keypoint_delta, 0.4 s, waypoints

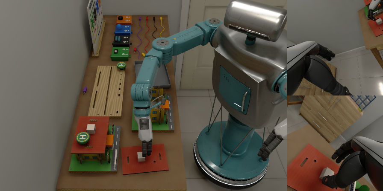R 6 900 633, 0 100 0, 4 0 -100, 48, tips 15 15 125, 21 79 126, 4 78 126. L 395 688 481, 0 100 0, 87 0 49, 96, tips 15 12 123, 21 -106 124, 4 -106 125. Base. Camera 981, 0 70 71, 100 1 0

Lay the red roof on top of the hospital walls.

R492513506501500501500500501t500499500i500500500m500499500 L500500500500501500500501500
